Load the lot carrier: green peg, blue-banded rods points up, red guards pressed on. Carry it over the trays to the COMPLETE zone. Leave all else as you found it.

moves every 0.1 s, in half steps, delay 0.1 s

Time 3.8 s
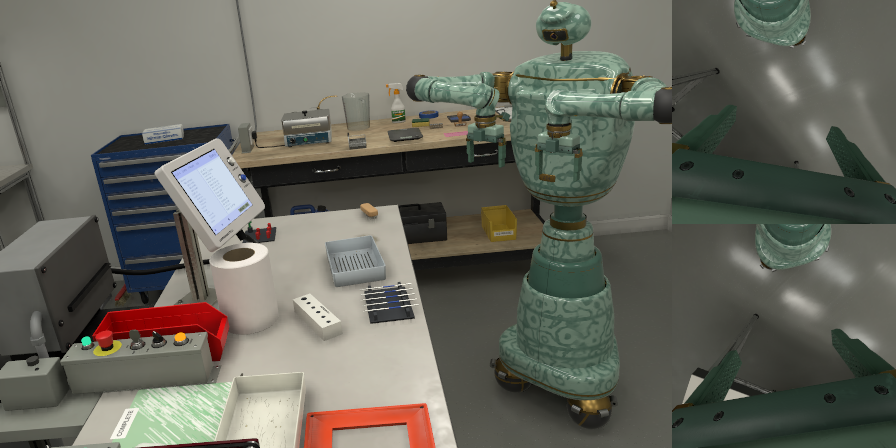C521 R613654725500600501565500424110e569595782 L655654676500600500565500424110e706596625

hold
R502494500 L502494500
R502480500e505468503 L502480500e503472503
R501462502e509444506 L501462502e504448507
R501448502e510436509 L501448502e506438510
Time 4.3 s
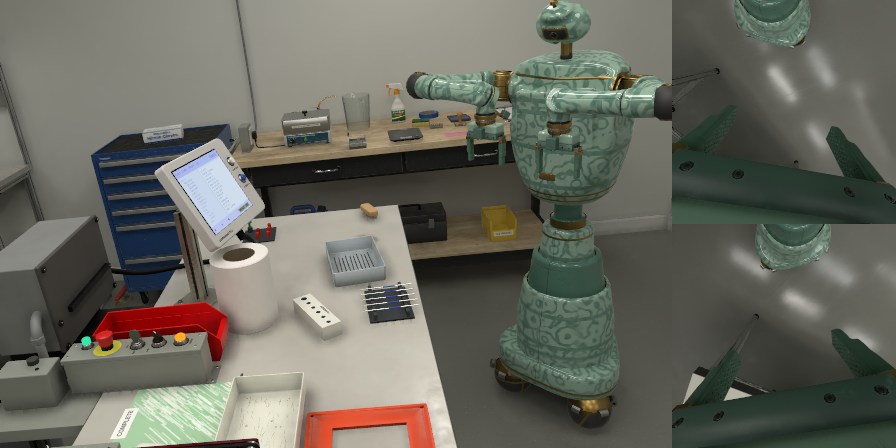C521 R613650725500600501565500424110e570589782 L655650676500600500565500424110e706591626

R501452502e509442506 L501452502e506444508
R500454500e509442506 L500454500e506446508
R498458500e507448504 L500460500e504452507
R498456500e507446504 L500458500e504450507
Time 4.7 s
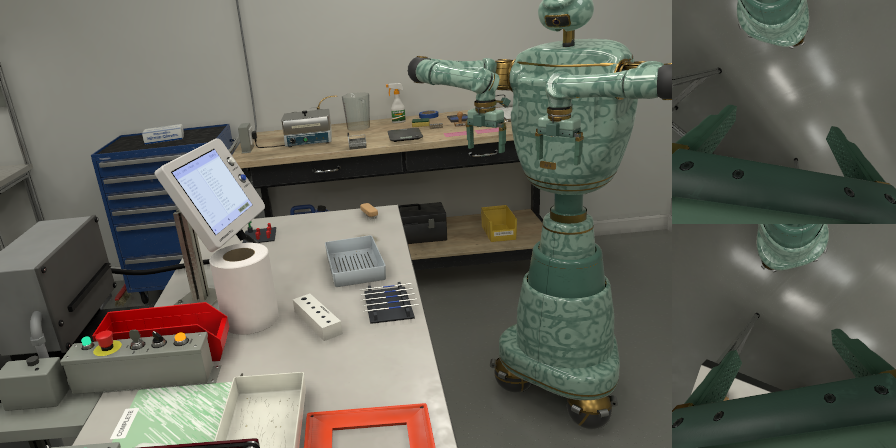C521 R613641725500600501565501424110e571579783 L655641677500600500565500424110e707582627

R500462500e507448504 L500462500e505450505
R502474500e506460501 L500474500e503460503
Re502482500
hold
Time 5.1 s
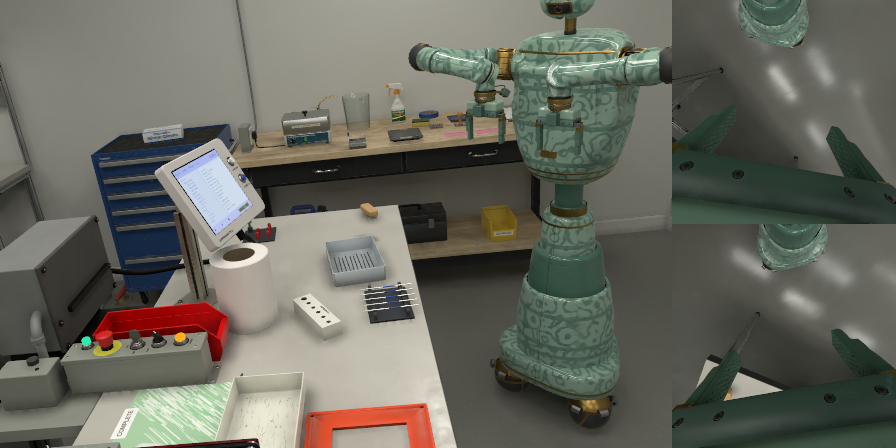C521 R613634725500600501565500424110e573568784 L655635677500600500565500424110e708571629

hold
R500498500
hold
hold
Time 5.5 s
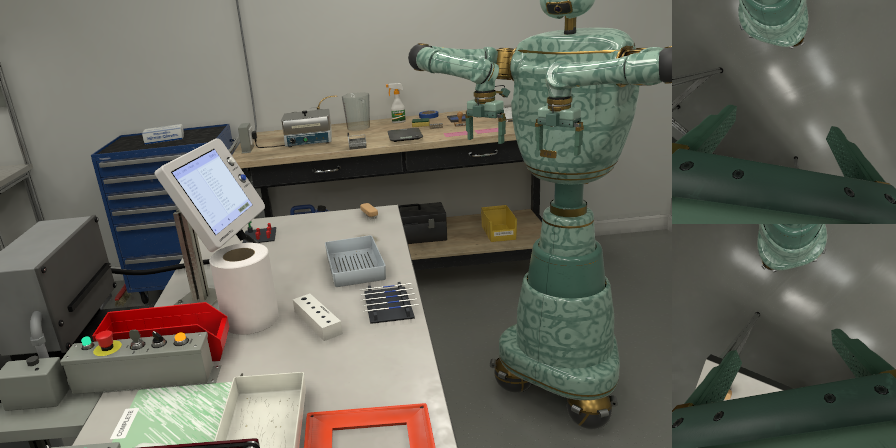C521 R613635725500600501565500424110e573569784 L655635676500600500565500424110e708572629

R504500499499500498500
R509502496497502493500
R516504492496504489500e500504498
R522504487495506485500e500502498
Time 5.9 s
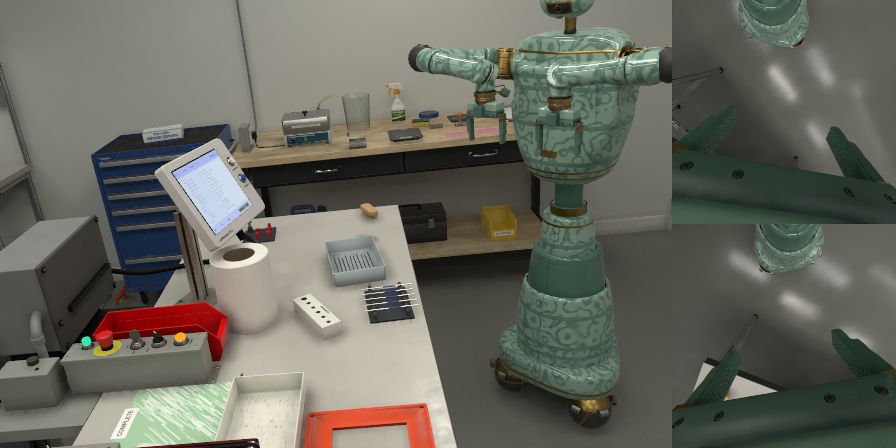C521 R614635725503600500565498424110e572570784 L655635676500600500565500424110e708571629

R529504480495508478500e498508500
R538504476492512473500e498516500
R544502471491514467500e495522503
R547496464488518462500e496526501
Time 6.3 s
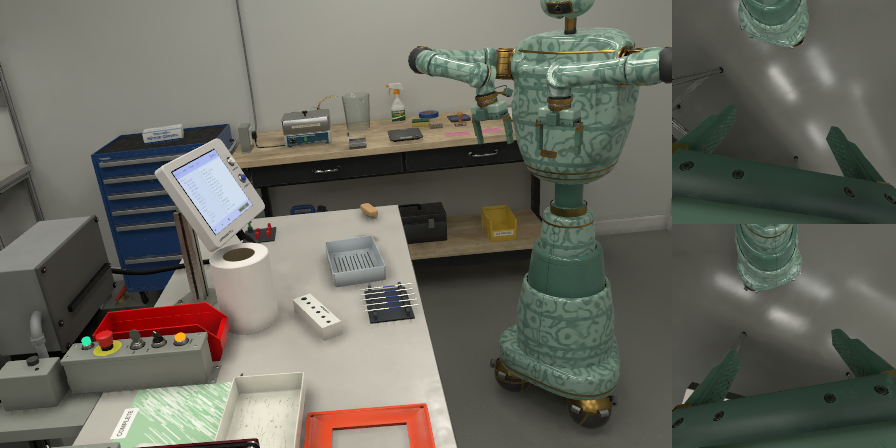C521 R622636719522597494556482419110e572572783 L655635676500600500565500424110e708572629

R552490455488522456500e495528503
R553486449487528452500e498530501
R549476440486534447500e497534503
R541466431485540443500e496536509
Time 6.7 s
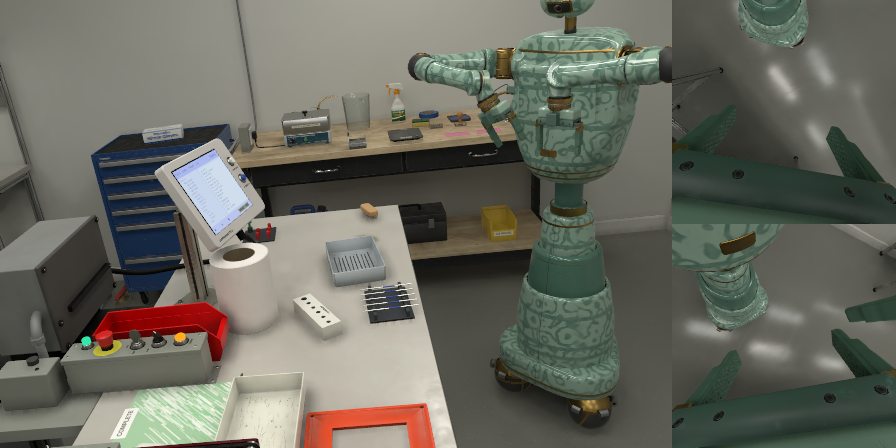C521 R632634710547586481534462414110e571577783 L655634676500600500565500424110e708571629

R530460423486546437500e496540509
R512450412486552435500e498538508
R493448408489558434500e501544506
R467448404492566430500e500544510
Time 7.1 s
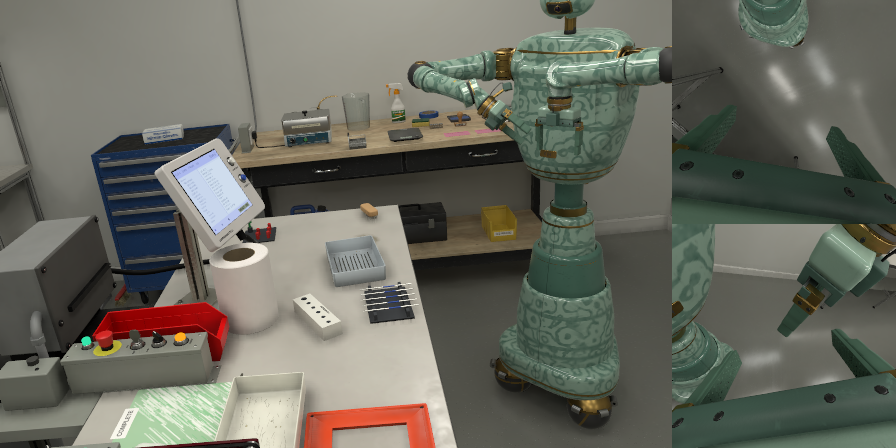C521 R637625693568557454484451414110e571584784 L655635676500600500565500424110e708571629

R436454403492572428500e502548511
R403466405495578427500e503550513
R374482417499584426500e505550514
R351506432507590419500
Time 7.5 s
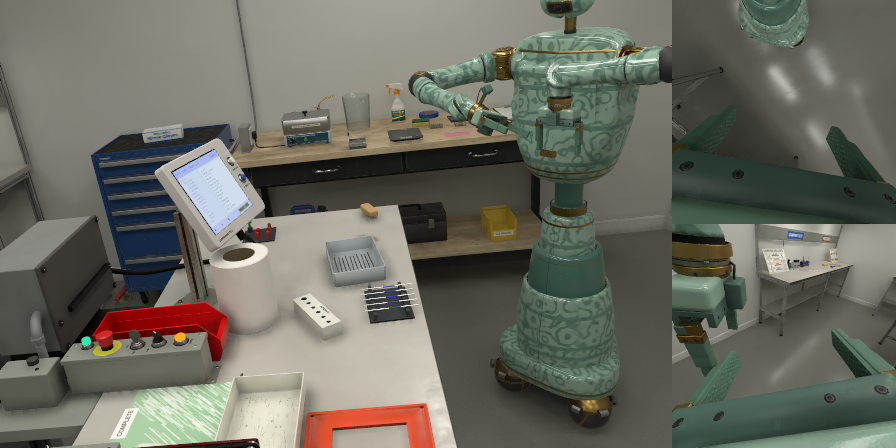C521 R622617673554522419423474441110e571593785 L655635676500600500565500424110e708571629

R336534454513592411500
R337566478518592404500e511560513
R344600507523592401500e515564514
R361628531526590399500
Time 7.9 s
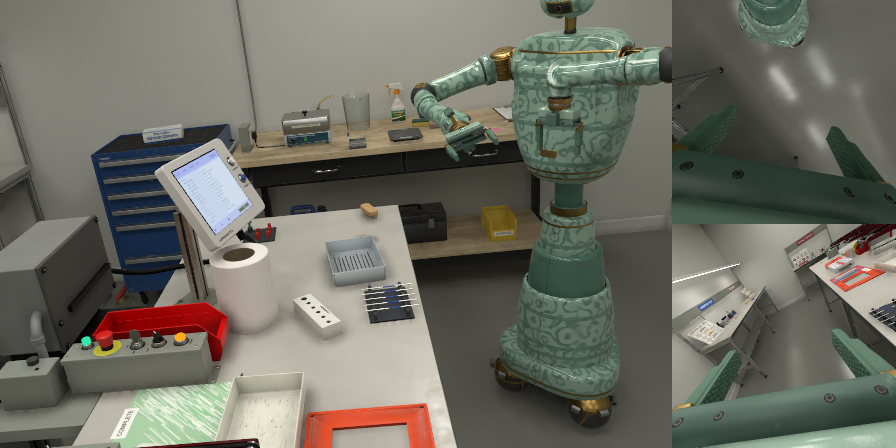C521 R586629665497517401411545510110e574607789 L655635676500600500565500424110e708572629

R384638549526590399500
R412624549520590396500
R443586534508588395500e516532477
R463542518498586401500e511514462
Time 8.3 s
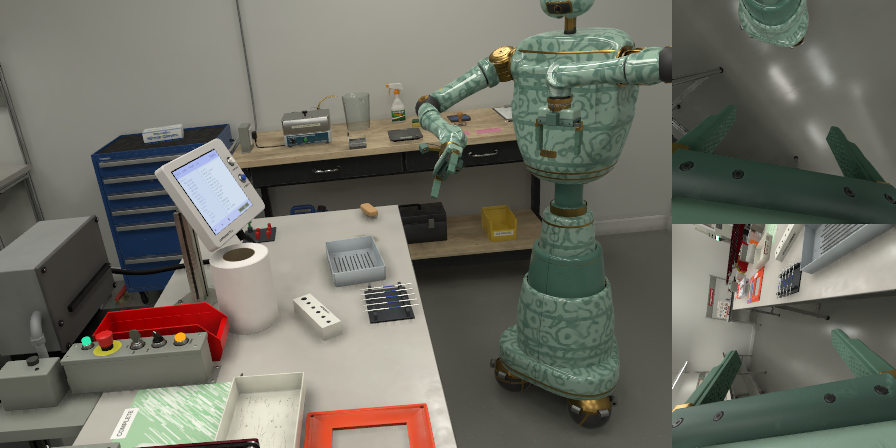C521 R566654673463547420487583554110e577617788 L655635677500600500565500424110e708571629

R470514514496586411500e508504457
R474504523502580420500
R480504534510570432500
R490504545516560440500e504494474
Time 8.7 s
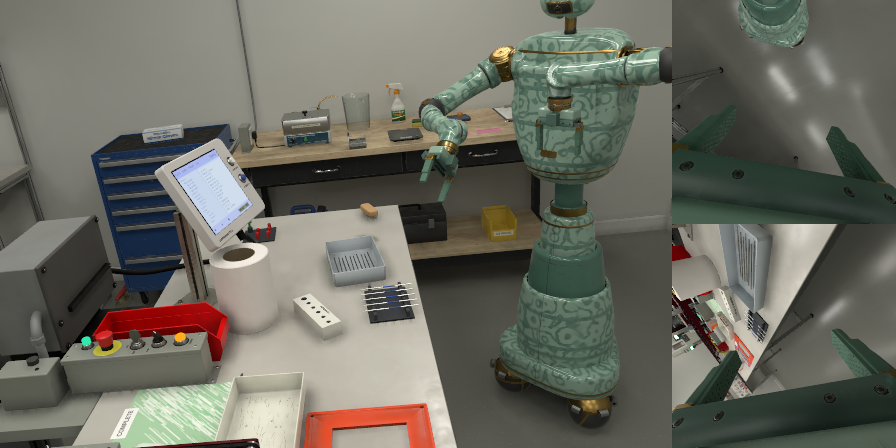C521 R560656677458569441556571543110e579617782 L655635676500600500565500424110e708571629

R501506549521550447500e505498479
R511508550525538454500e505498481
R514508553528528461500e504500484
R516510553529518466500e505504489
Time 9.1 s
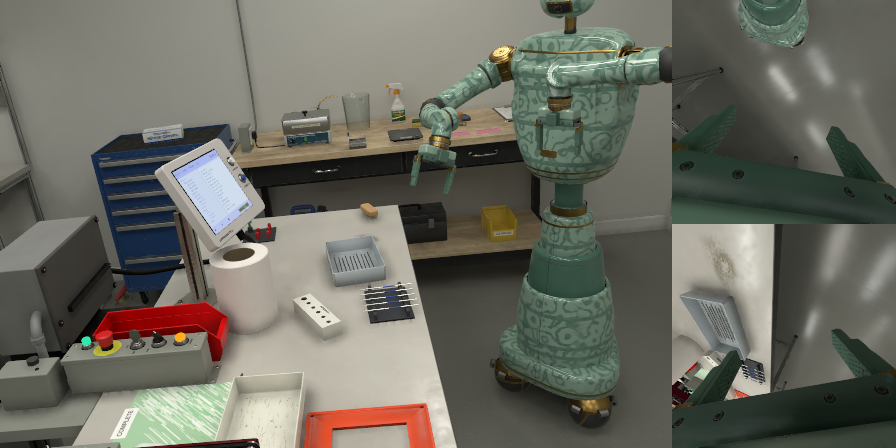C521 R560658687471590466589538526110e579616778 L655635676500600500565500424110e708571629

R514512555529508472500e504506491
R512512552528502478500e506506493
R509512547525496481500e505506495
R509510541522494485500e505506495
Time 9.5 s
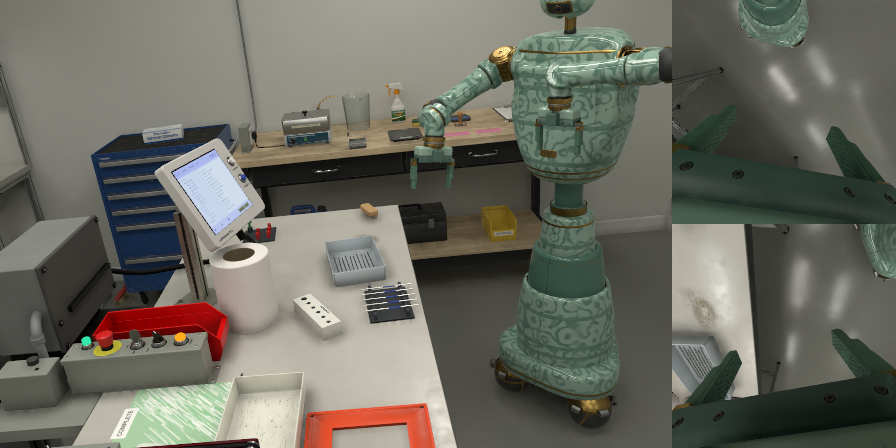C521 R563661698488598486595515527110e580618776 L655635676500600500565500424110e708571629

R508510535518492486500e503506497
R506506528515494489500e502504499
R503504523510494492500e502504499
R503500515507496496500e502502499
